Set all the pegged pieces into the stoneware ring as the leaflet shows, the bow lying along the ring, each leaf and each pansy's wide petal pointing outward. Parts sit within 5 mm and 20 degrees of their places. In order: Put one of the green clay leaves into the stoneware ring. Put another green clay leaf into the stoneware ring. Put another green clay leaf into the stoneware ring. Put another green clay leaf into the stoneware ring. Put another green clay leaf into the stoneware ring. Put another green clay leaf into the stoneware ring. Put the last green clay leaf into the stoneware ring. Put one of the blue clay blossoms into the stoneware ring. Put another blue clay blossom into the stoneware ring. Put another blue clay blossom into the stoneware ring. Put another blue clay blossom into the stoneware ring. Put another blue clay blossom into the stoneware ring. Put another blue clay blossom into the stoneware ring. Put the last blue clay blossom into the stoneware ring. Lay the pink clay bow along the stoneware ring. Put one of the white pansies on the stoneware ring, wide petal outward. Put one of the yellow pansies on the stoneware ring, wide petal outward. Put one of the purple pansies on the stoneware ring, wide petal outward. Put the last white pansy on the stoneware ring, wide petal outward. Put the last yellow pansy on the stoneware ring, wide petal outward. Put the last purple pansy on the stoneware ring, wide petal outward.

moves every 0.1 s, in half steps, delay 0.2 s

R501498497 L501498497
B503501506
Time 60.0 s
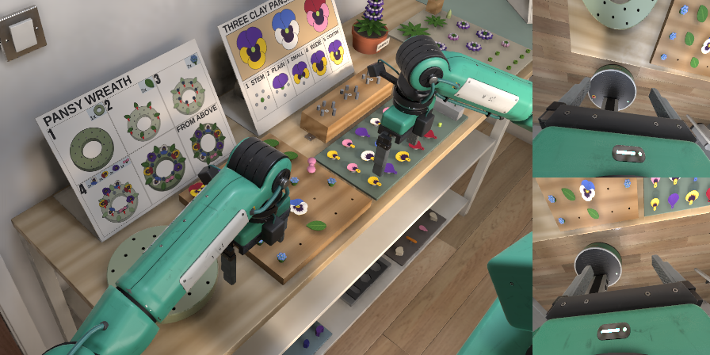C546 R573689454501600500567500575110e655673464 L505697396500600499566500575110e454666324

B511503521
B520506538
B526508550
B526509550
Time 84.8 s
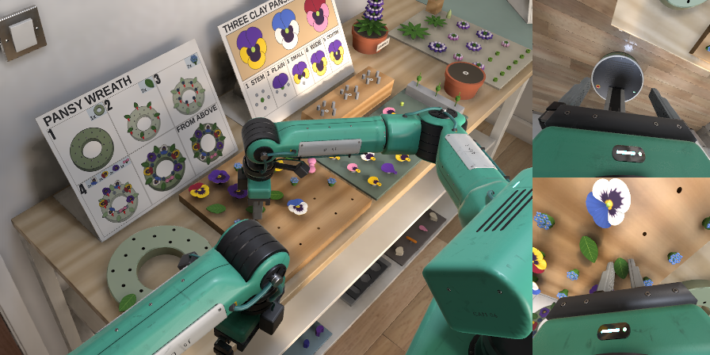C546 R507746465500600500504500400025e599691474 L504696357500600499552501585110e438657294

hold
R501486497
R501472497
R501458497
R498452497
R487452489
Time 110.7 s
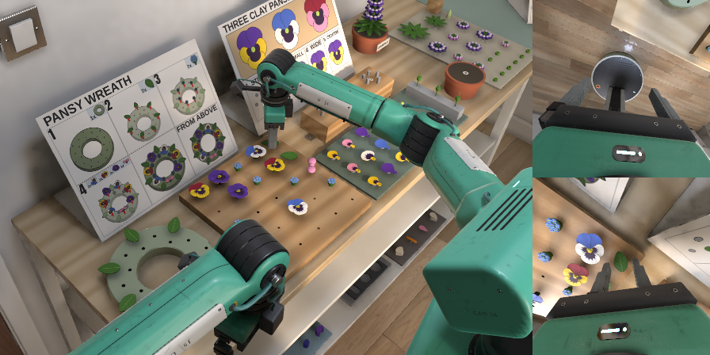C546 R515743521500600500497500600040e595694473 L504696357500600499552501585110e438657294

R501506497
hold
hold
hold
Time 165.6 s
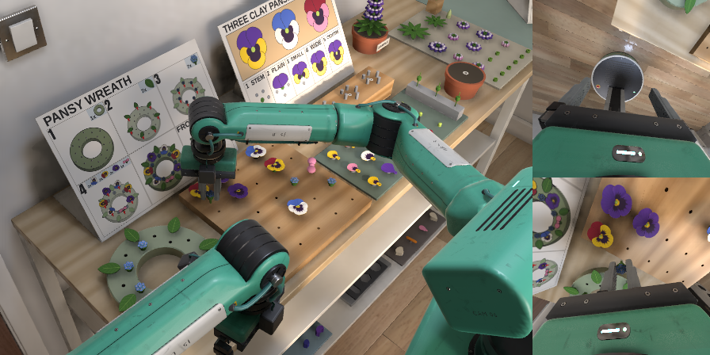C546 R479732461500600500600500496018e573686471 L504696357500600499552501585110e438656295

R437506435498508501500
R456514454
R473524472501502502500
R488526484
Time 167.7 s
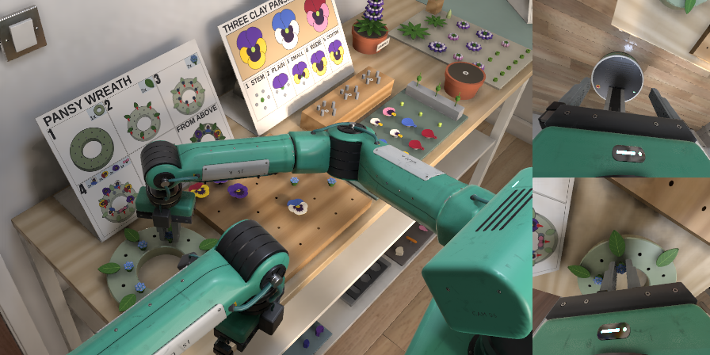C546 R461743442500600500599500489018e552692460 L503696357500600499552501585110e438656295

R502510499
R502506499
hold
hold
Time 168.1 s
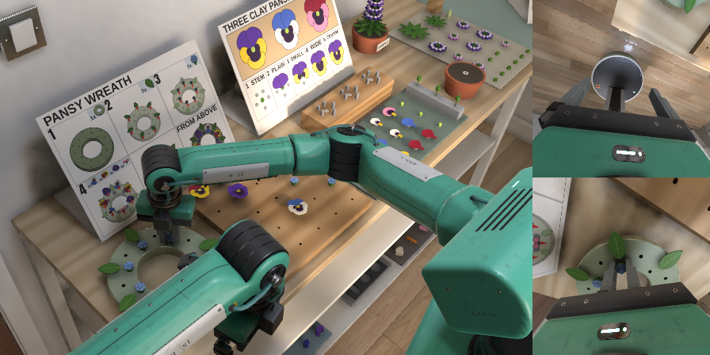C546 R461745442500600500599500489018e552693460 L504696357500600499552501585110e438656295

R502500499500500500514
R502500499500500500511
hold
R501498497
R501492497
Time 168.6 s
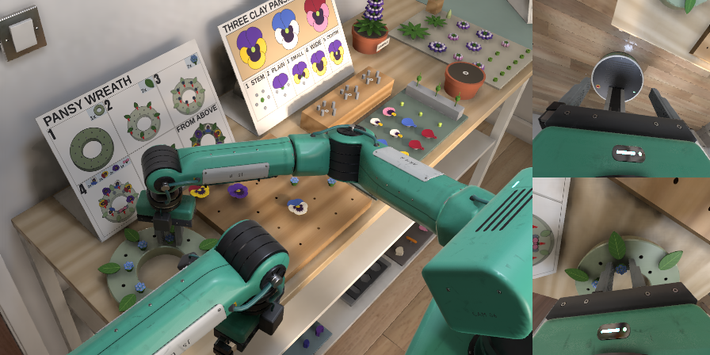C546 R461745442500600500599500489029e552693460 L503696357500600499552501585110e438656295

R501476497
R505462501
R518458510
R534466521500500500504
R558478537500502500500
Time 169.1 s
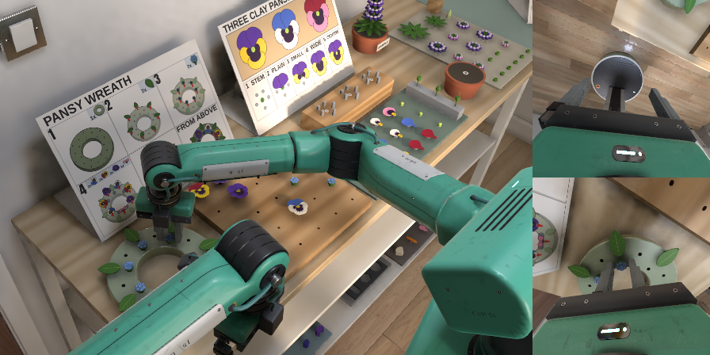C546 R461741442500600500599500489029e552691461 L503696357500600499552501585110e438656295

R577488549500504500500
R594496562
R605498569500504500500
R609498572
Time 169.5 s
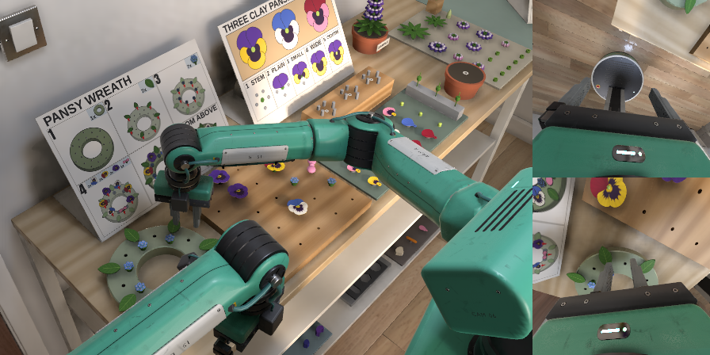C546 R472737449500600500599500487033e563689467 L503696357500600499552501585110e438656295

R609498572499504498500
R607498573499504498500
R606500571500504500500
R605500569500504500500
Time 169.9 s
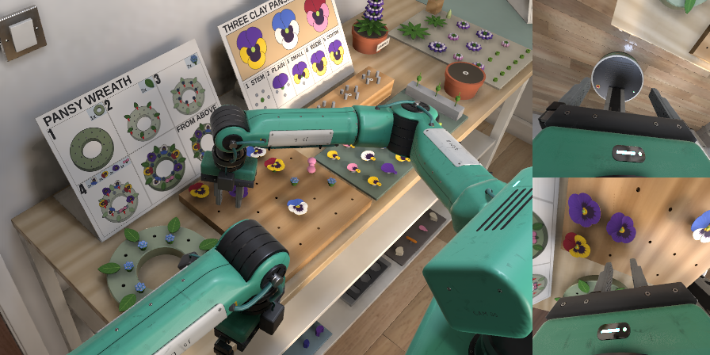C546 R494736464499600500599501485033e587687474 L504696357500600499552501585110e438657294

R604502568499504498500
R593504560501504497500
R573506547502504499500
R552506532
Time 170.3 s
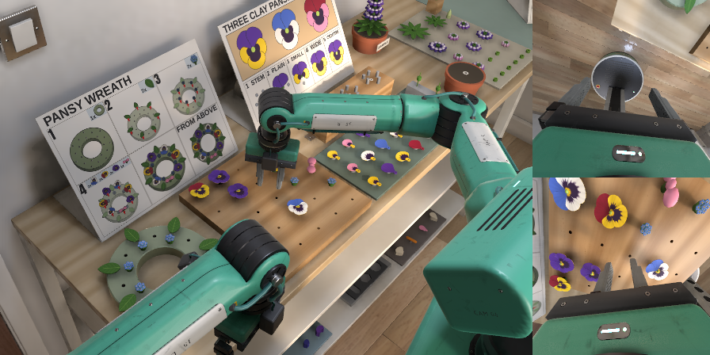C546 R517737480500600500598500482033e610682476 L504696357500600499552501585110e438657294

R533504520
hold
R504498500
R501498497
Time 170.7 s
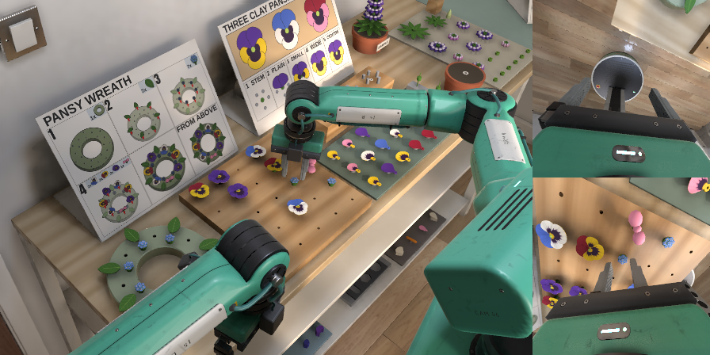C546 R529739488500600500598500480033e621679475 L504696357500600499552501585110e438657294

hold
R501500497
R502510499
R502520499
R501526497
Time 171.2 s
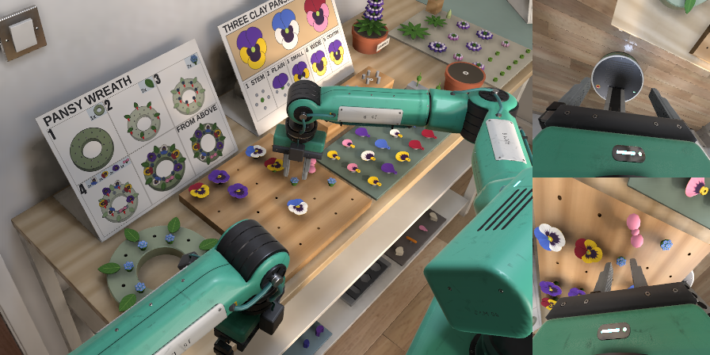C546 R529739488500600500598500480033e621679475 L504696357500600499552501585110e438657294

R500524496
R501518497
R501510497500500500468
hold
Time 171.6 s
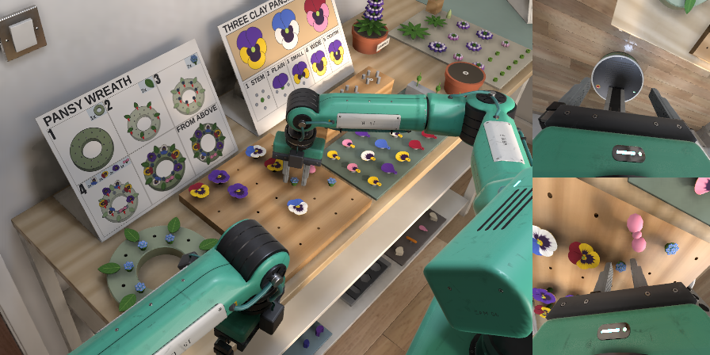C546 R529745488500600500598500480033e621680475 L504696357500600499552501585110e438657294

hold
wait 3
R501488497
R502474499
R502458499
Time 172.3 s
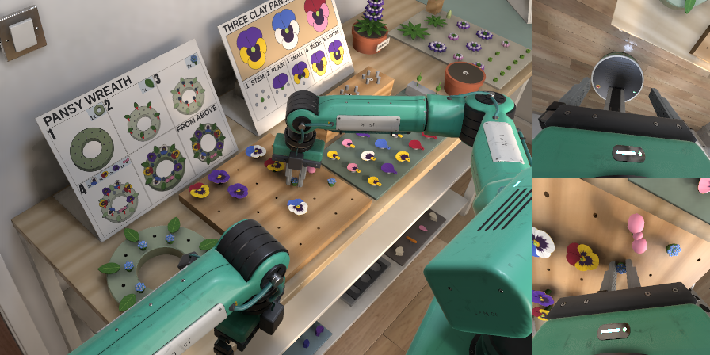C546 R529746488500600500598500480018e620680475 L504696357500600499552501585110e438657294

R500450496
R490450487500502500500
R478458476500504500500
R458470458500506500500
